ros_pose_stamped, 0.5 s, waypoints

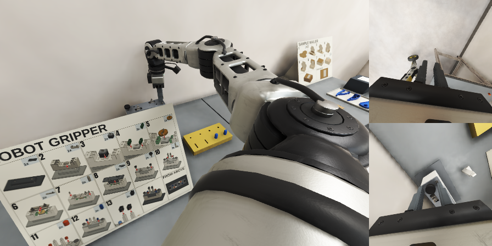R 531 -502 135, 0 0 -100, -67 74 0, 34. L 379 500 233, -1 0 -100, 92 -40 -1, 18. Base. Head -55 41. Camera 88 -69 503, 43 -61 -66, -82 -57 0
right_pose: {position: {x: 0.5315, y: -0.5019, z: 0.1348}, orientation: {x: 0.358, y: -0.934, z: -0.001, w: 0.002}}
right_gripper: {position: 0.0341}
left_pose: {position: {x: 0.3792, y: 0.5000, z: 0.2326}, orientation: {x: -0.836, y: -0.549, z: 0.002, w: 0.002}}
left_gripper: {position: 0.0176}
base: {forward: 0.0000, left: 0.0000, turn_left: 0.000}
head: {pan: -0.959, tilt: 0.721}

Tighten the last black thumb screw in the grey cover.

right_pose: {position: {x: 0.5314, y: -0.5019, z: 0.1348}, orientation: {x: 0.490, y: -0.872, z: -0.001, w: 0.002}}
right_gripper: {position: 0.0336}
base: {forward: -0.0001, left: 0.0000, turn_left: 0.000}
